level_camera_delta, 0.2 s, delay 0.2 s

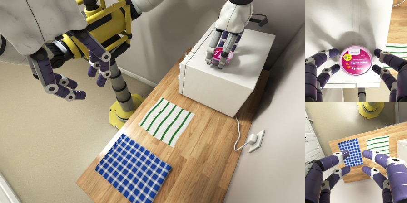R -230 309 303, 0 100 0, 74 0 67, 40, tips 29 -33 235, 29 33 234, -29 33 234, -29 -33 234. L 295 490 606, 0 100 0, -59 0 -81, 112, tips 30 69 235, 29 -69 235, -29 -69 234, -29 69 234. Camera 797, -7 82 57, 100 9 0

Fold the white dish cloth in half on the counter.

R524542502500466500501t500500500i500500500m500500500r500500500 L482443490500494500501t500500500i500500500m500500500r500500500
